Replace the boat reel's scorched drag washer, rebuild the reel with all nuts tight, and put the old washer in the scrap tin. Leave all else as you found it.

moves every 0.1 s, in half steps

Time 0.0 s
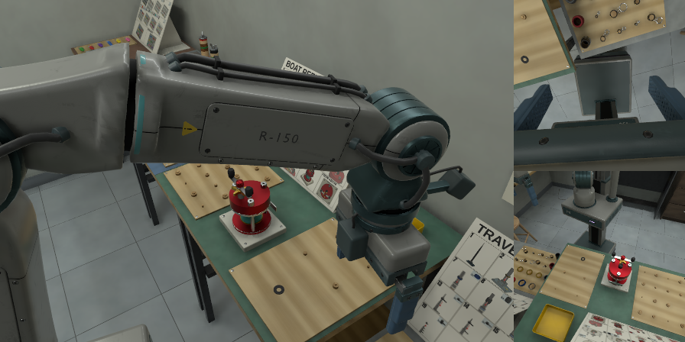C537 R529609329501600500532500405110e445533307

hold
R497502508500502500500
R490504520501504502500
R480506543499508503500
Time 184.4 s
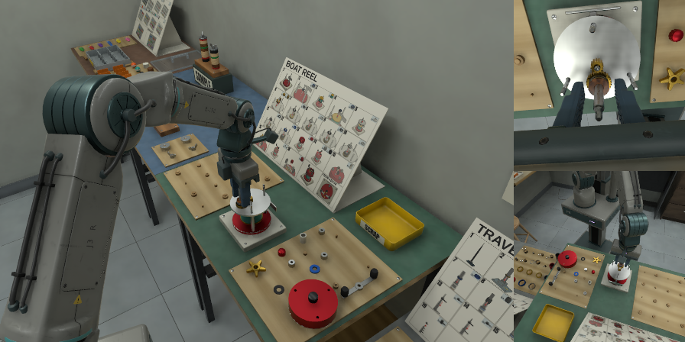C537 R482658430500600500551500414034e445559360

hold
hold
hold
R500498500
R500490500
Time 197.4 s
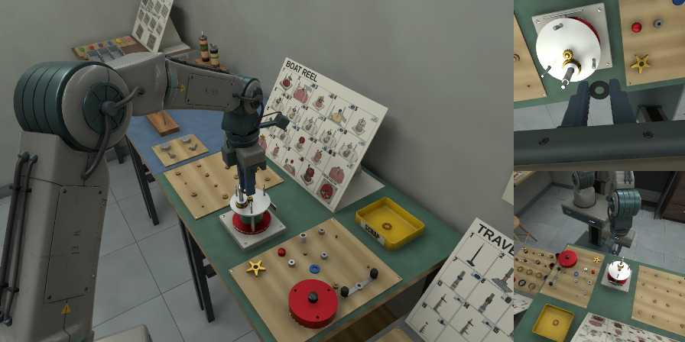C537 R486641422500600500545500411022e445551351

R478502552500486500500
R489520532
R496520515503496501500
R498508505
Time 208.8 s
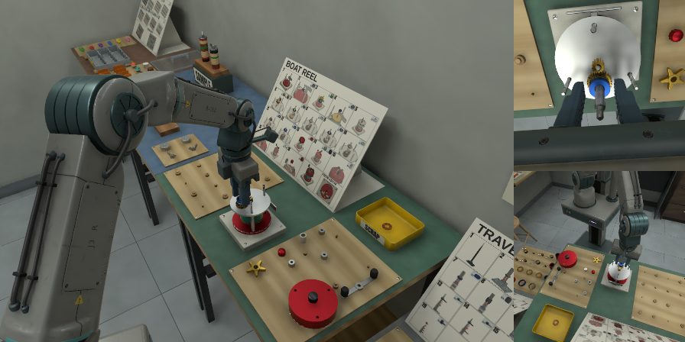C537 R482657430500600500552500414033e446559360

R502478499
R502456499
R500434500
R501426497
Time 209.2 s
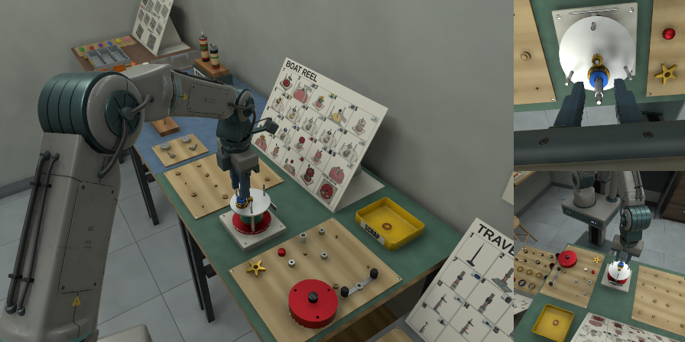C537 R482650430500600500552500414033e445556358

R506436490
R514458478
R528484456
R539506437
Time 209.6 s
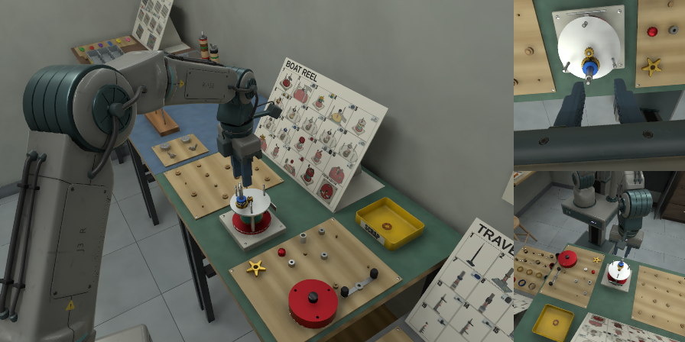C537 R485640426500600500552500414033e445552352

R550526419
R556538412
R557546406
R556546407e519490475
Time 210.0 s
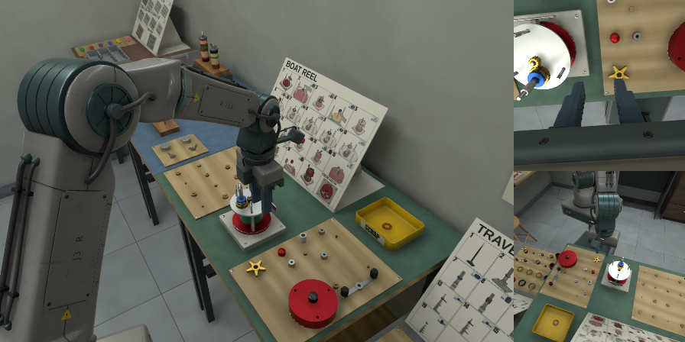C537 R496647408500600500552500414033e450548345

R556546407
R557546409
R558546408
R558546408
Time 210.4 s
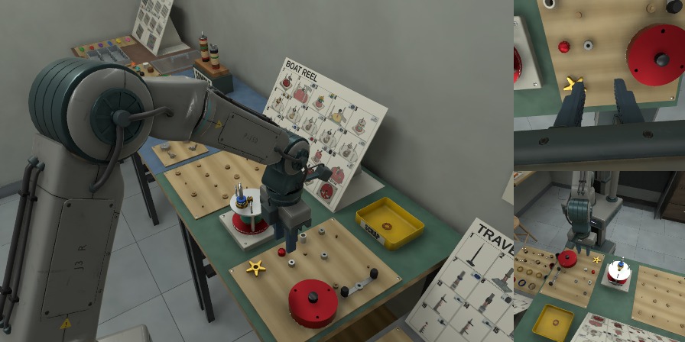C537 R507657389500600500552500414033e455547340

R554544413
R549540421
R536530441
R525520459
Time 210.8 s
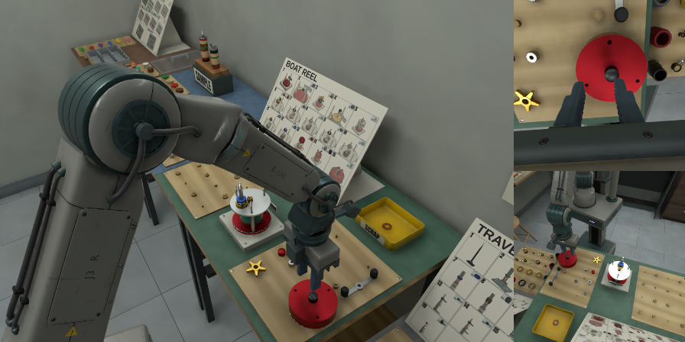C537 R517665373500600500552500414033e462548337

R512510479
hold
hold
hold
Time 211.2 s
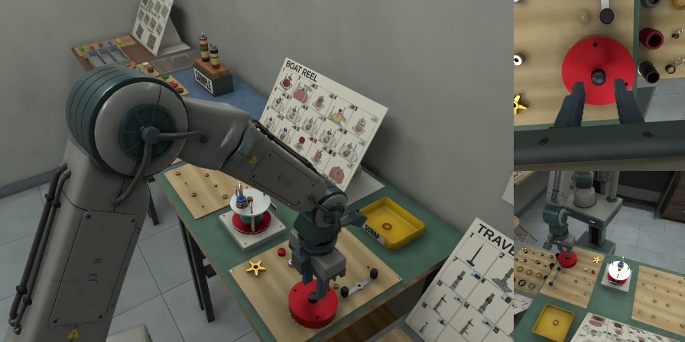C537 R519666371500600500552500414033e464548337

R498522501500500500503
R498540501
R500544500500500500495
R500530500
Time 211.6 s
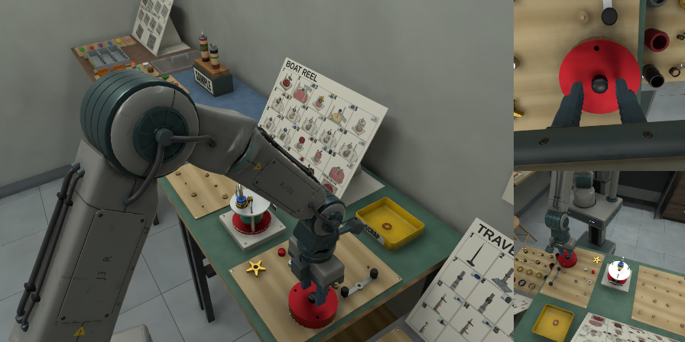C537 R519672371500600500552500414030e466550339

hold
R500504500
hold
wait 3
R500500500500500500469
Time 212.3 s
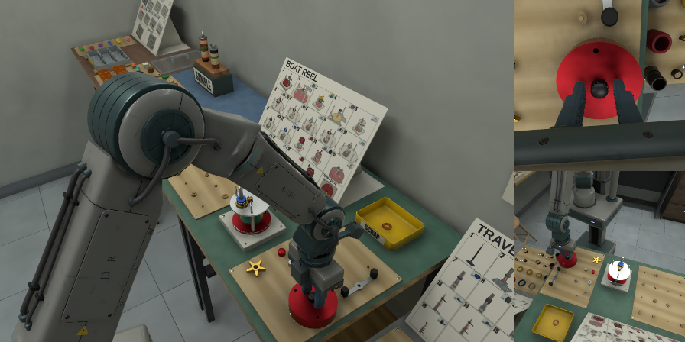C537 R519674371500600500552500414031e467551340

hold
hold
hold
R500494500
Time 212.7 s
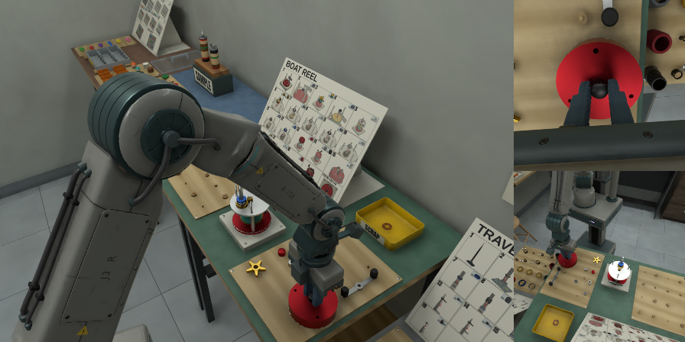C537 R519674371500600500552500414019e467551340

R500482500
R500466500
R499454498
R499458498
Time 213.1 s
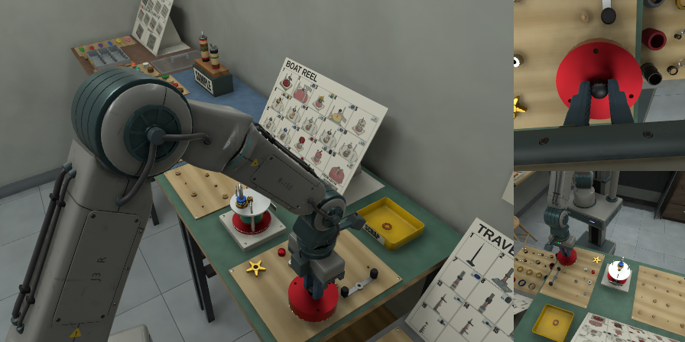C537 R519667371500600500552500414019e465549337

R500476500
hold
hold
hold
hold
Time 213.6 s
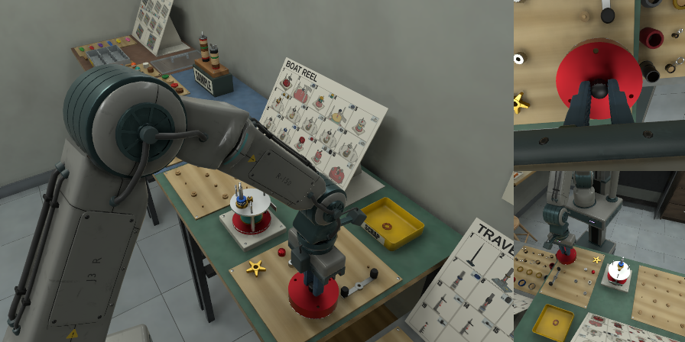C537 R519666371500600500552500414019e463547336

R495490509
R490478520
R479466541
R470458558
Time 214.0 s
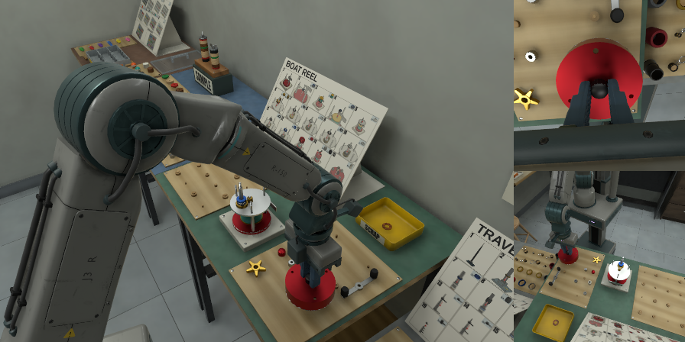C537 R517662375500600500551500414019e461547336

R462452573
R458448580e465498519
R457448582
R456448585
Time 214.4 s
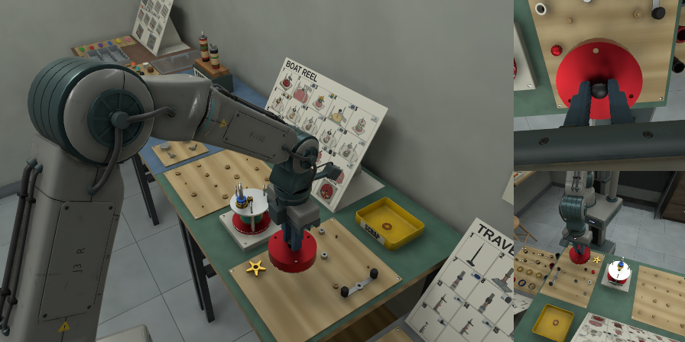C537 R508652391500600500552500414019e454546340

R458446584
R458446584
R458448584
R456450585
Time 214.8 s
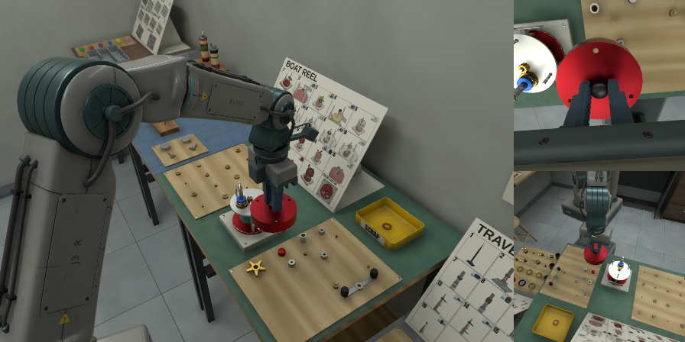C537 R500641408500600500551500414019e450547344

R454452586500502500500
R454460586
R460476579
R465492567
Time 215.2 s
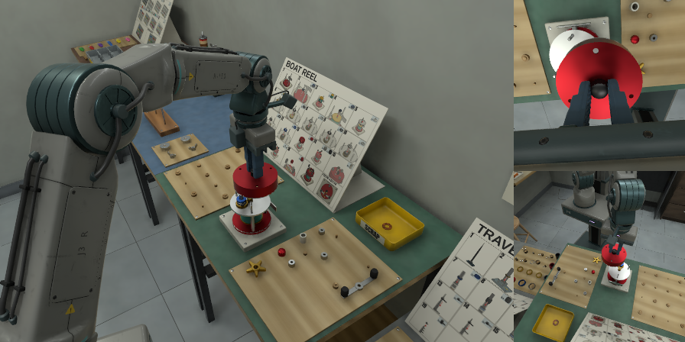C537 R490633426500600500551500414019e447552352

R476508547
R483520530
R493516514
R498506505
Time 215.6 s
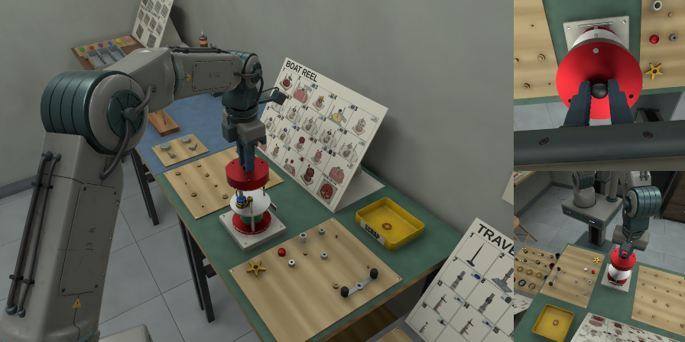C537 R486635433500600500551500414019e447556357

hold
hold
R501530497
R501556497
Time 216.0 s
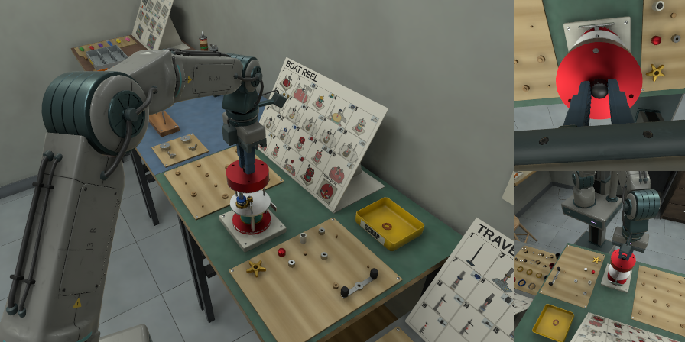C537 R486639433500600500551500414019e447556357

R501566497
R502552499
R499540498
R500530500e496510511
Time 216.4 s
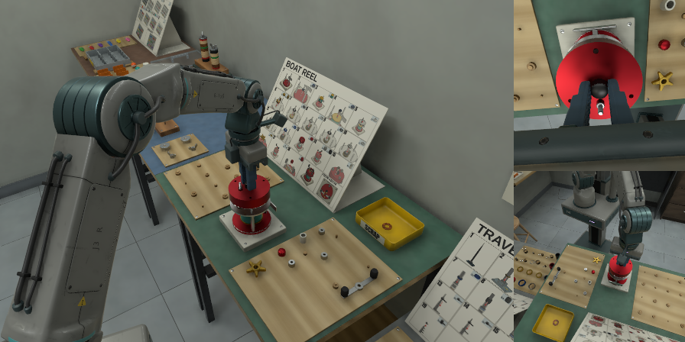C537 R487650433500600500551500414019e448559360

R500518500
R500512500
R499514498
R499516498
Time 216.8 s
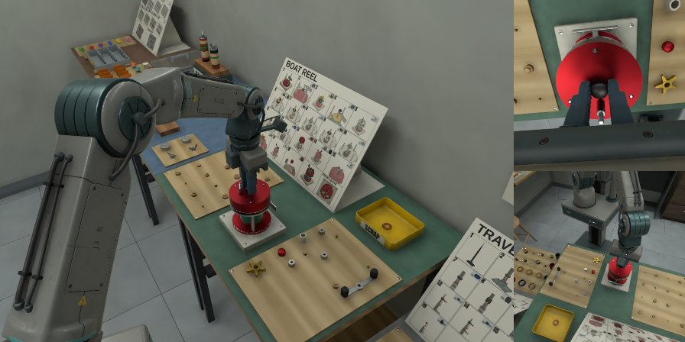C537 R487653433500600500551500414019e448560361

R500512500
R500508500
hold
hold
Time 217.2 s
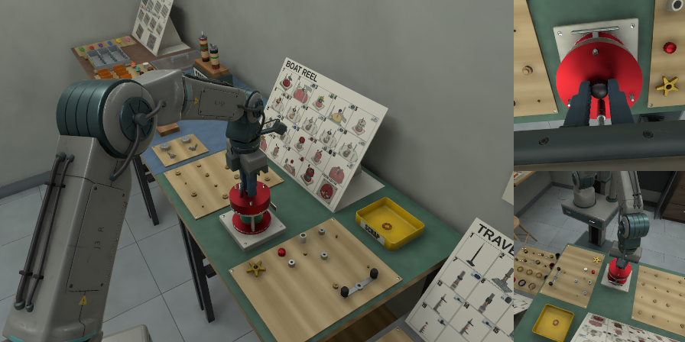C537 R487654433500600500551500414019e448561362

R499500498500500500515
R499500498500500500512
R500498500
R500494500
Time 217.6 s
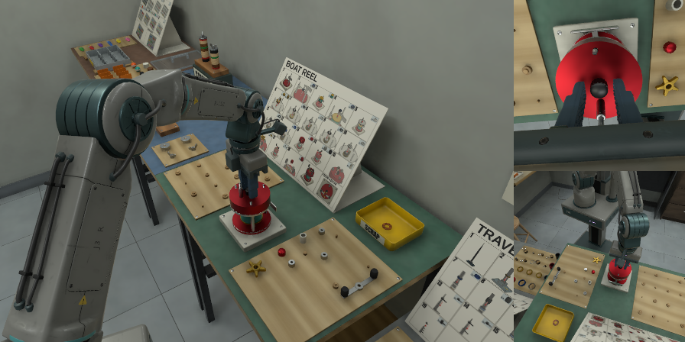C537 R487654433500600500551500414031e448561361

R500482500
R500466500
R500450500
R502444499500498500500
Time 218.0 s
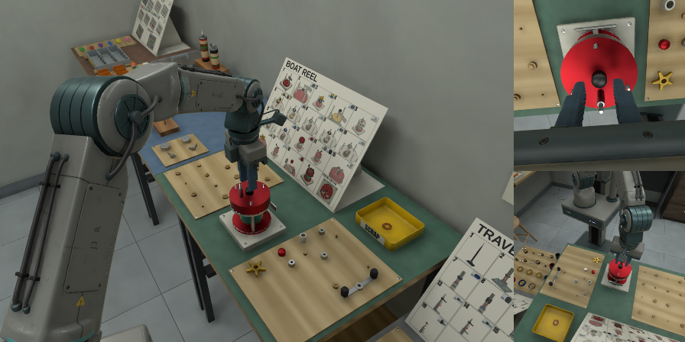C537 R487647433500600500551500414031e447559360

R506448493500490500500
R512464483498480501500
R522486467501460502500
R533508453501440502500
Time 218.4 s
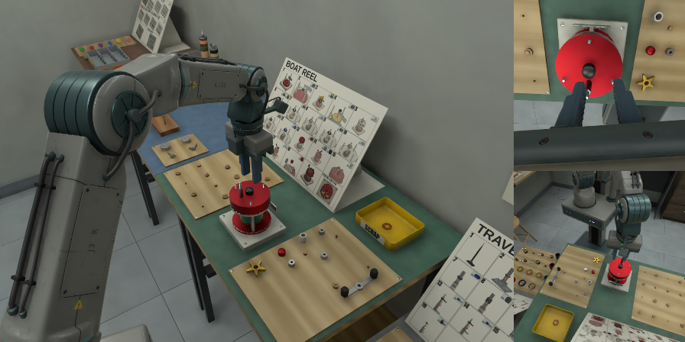C537 R490641428500600500567500426031e449555356

R542532438500424500500
R544550435500416500500
R545564432500414500500
R544568435500416500500
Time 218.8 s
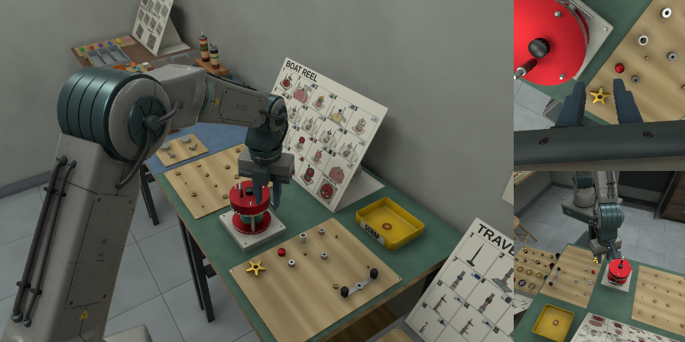C537 R499652415500600500597500475031e456553349

R542572438500420500500
R539572442501424502500
R538570444501428502500
R535566448500434500500e540514492
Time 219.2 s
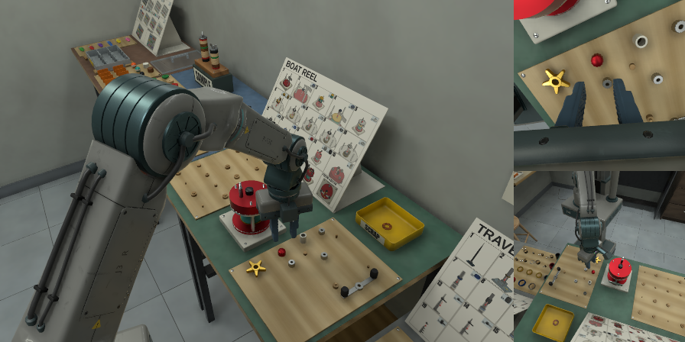C537 R507666403499600500596500528031e466554345

R526556461500450500500
R517540474500466500500
R507522488500482500500
hold
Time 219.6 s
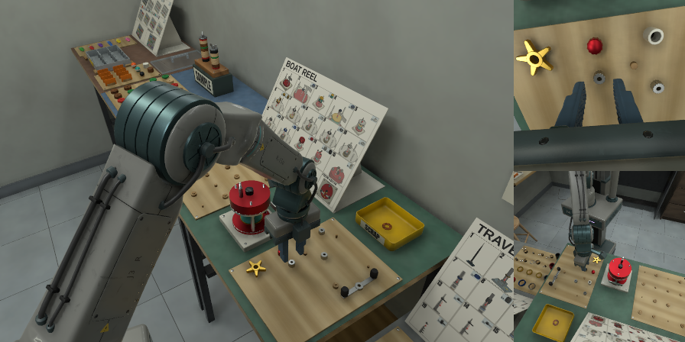C537 R510674399500600500588500548031e472557345

R500500500
hold
hold
hold
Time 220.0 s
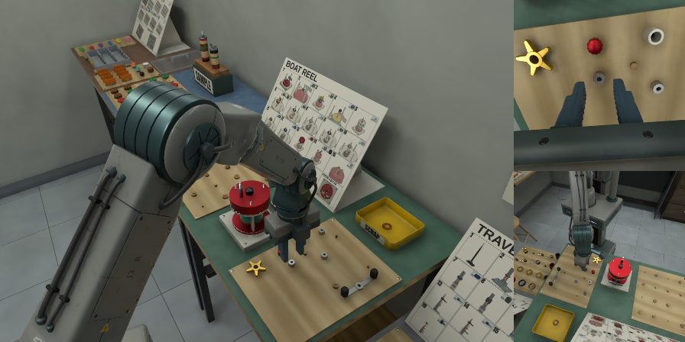C537 R510674399500600500588500548031e472557345

R500518500500500500494
R500536500
R498542501
R498532501
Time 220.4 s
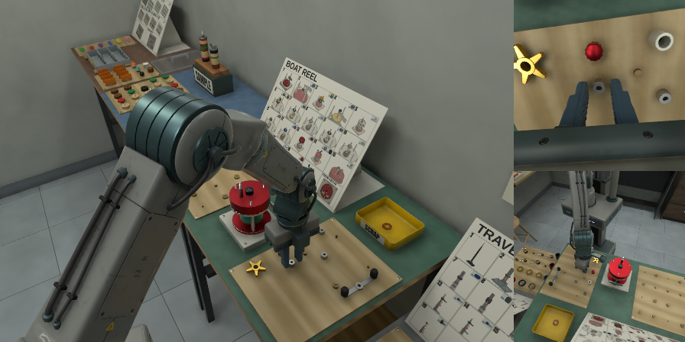C537 R510680399500600500588501548025e473560347

R500520500
R502514499
hold
R500504500
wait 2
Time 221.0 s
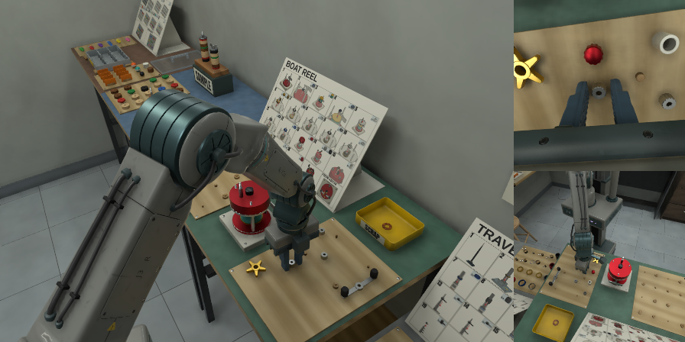C537 R510682399500600500588500548025e474561348

R500504500500500500475
hold
hold
hold
R499498498
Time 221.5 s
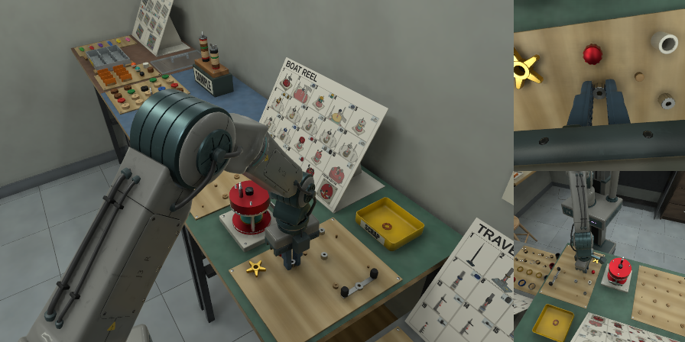C537 R510682399500600500588500548014e474561348

R499486498
R500468500
R500450500
R500454500
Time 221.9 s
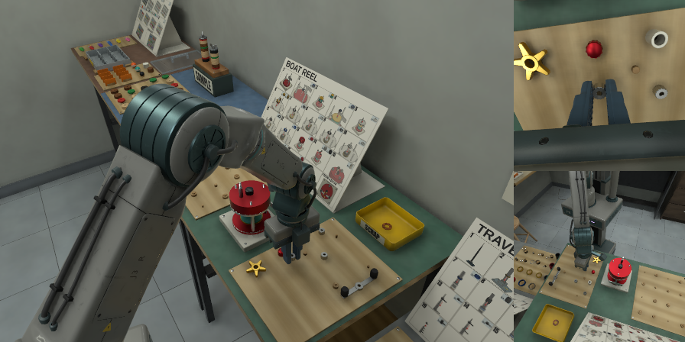C537 R510675399500600500588500548014e473558346

R500474500
hold
hold
hold
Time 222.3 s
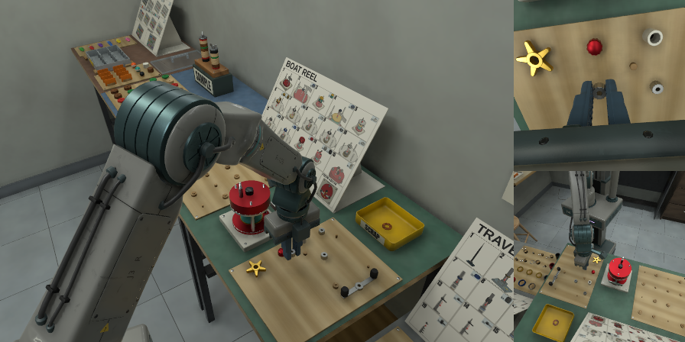C537 R510673399500600500588500548014e472557344

R494486505500486500500
R485470516500466500500
R473452528500440500500
R463446538500418500500
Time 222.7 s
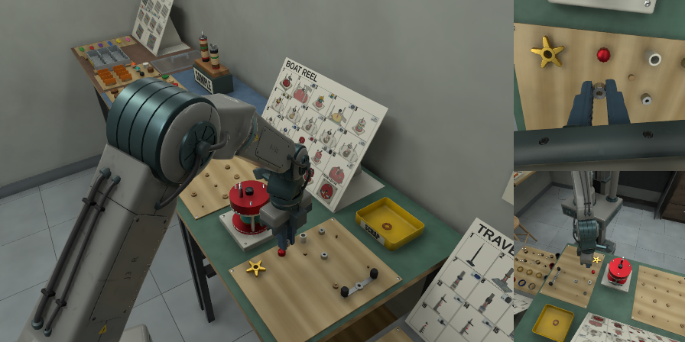C537 R506666403500600500570500572014e471555343

R457440545501404502500
R456438547501400502500
R458440547501400502500
R458444547500400500500e494496501
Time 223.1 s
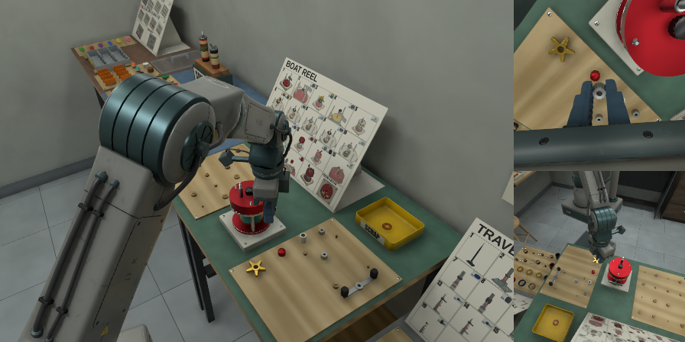C537 R497654412500600500506500600014e470553340

R459454544500402500500e495500504
R460464541501408502500e499506507
R468480535501424502500e506510508
R473492528501440502500
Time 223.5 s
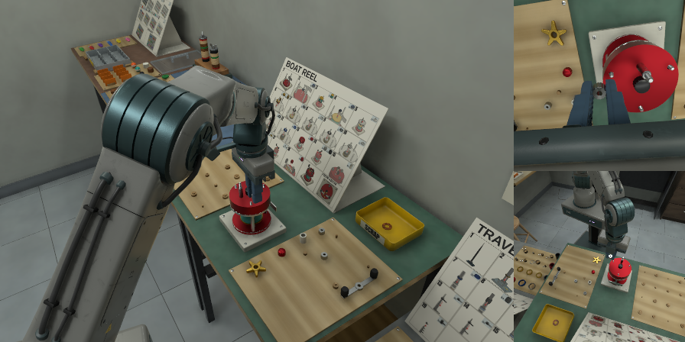C537 R490648420500600500449500586014e470554342

R481508520500458500500
R490518511500474500500
R495522504500488500500
R498520501
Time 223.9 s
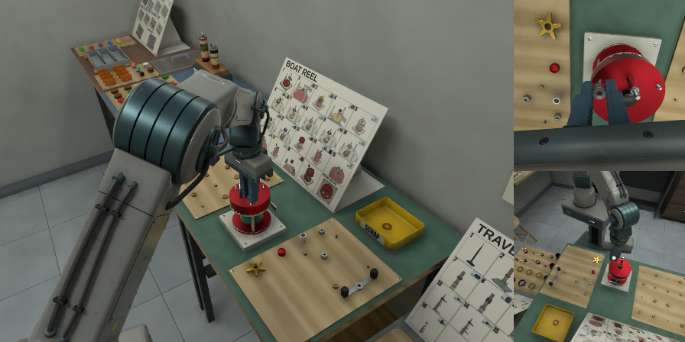C537 R488651423500600500435500576014e471556344

hold
hold
hold
R501502497
R501506497
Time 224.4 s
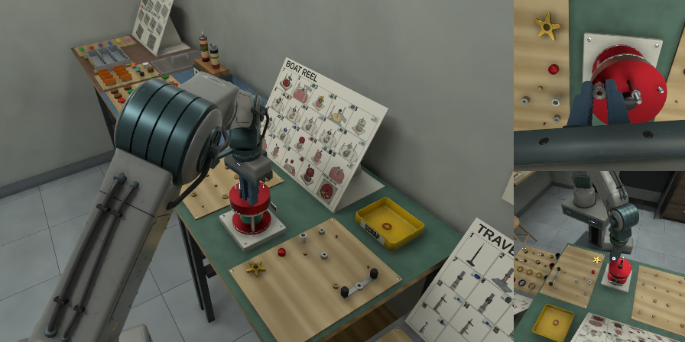C537 R488652422500600500435500576014e471557344

R502508499
R500510500
R500512500
R499514498500506500500
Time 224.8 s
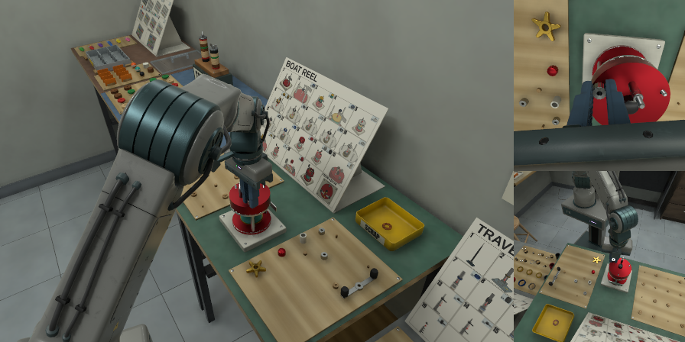C537 R488654422500600500435500576014e472557345

R500510500500544500500
R499506498500584500500
R500506500500606500500
R500506500499612498500
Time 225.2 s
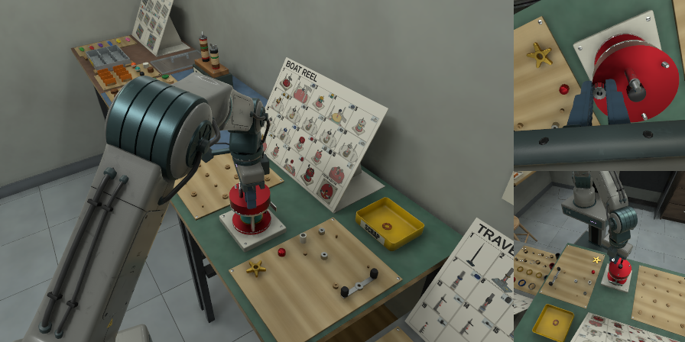C537 R488655423500600500487499599014e469556346

R500506500499612498500
R500506500499612498500
R500506500497612499500
R500506500497612499500
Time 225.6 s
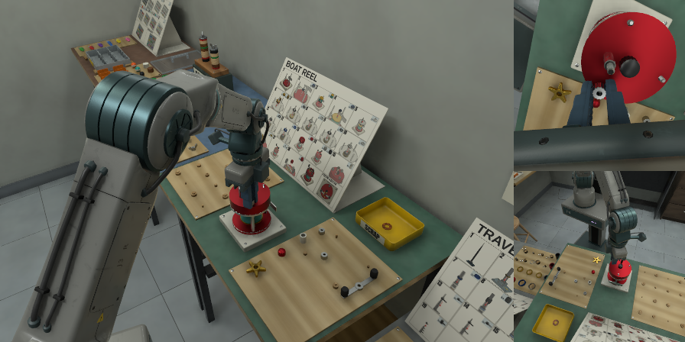C537 R488655423500600500561500579014e463555349

R500506500497612499500
R500506500499612498500e467500518
R502506499499612498500
R502506499498612501500
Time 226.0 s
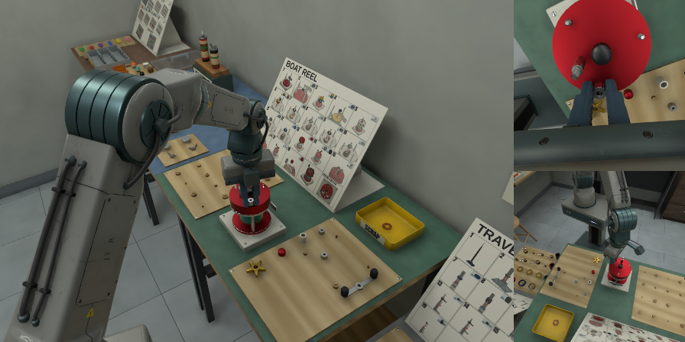C537 R488655423500600501599500514014e457555351

R502506499498614501500
R502506499497614499500
R502506499497612499500
R502506499499612498500
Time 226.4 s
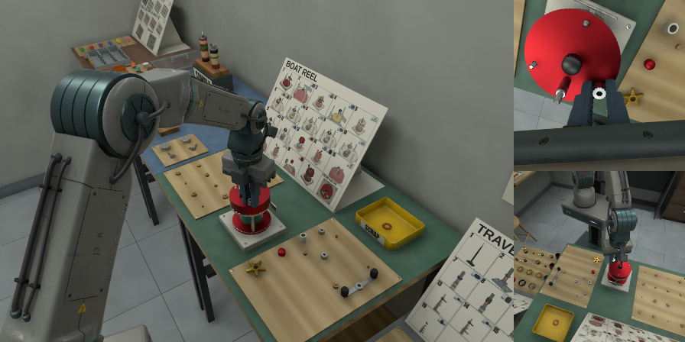C537 R488655423500600500579500439014e452555354

R502506499499612498500e467506518
R502506499499612498500
R502506499499612498500
R502506499497612499500
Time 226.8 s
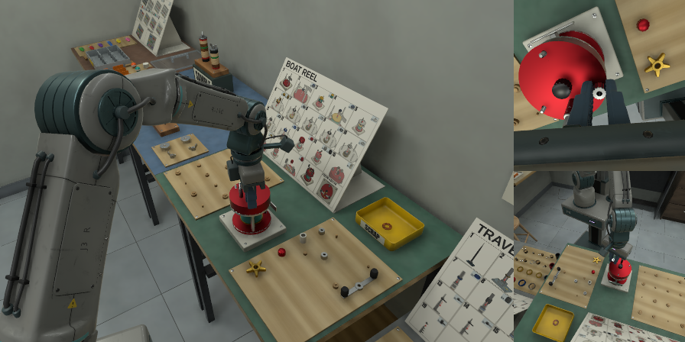C537 R488655423500600500513500401014e445556357

R501506497497612499500
R501506497499612498500
R501506497499614498500
R501506497499614498500
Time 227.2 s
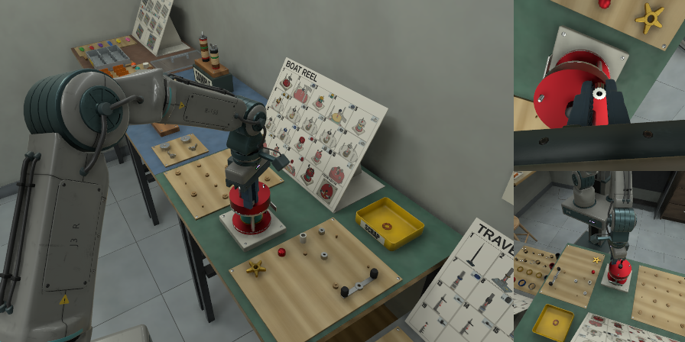C537 R488655423500600501439500421014e440557359

R501506497497612499500e466516521
R501506497497612499500
R499506498497612499500
R499506498497606499500
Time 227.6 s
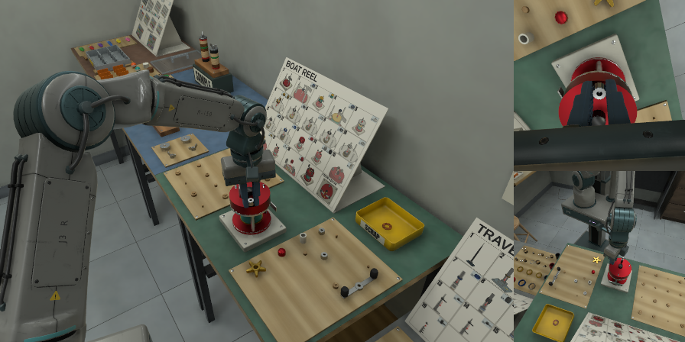C537 R488655423500600501401500487014e434560363

R499506498497568499500
R501506497498528501500
hold
hold
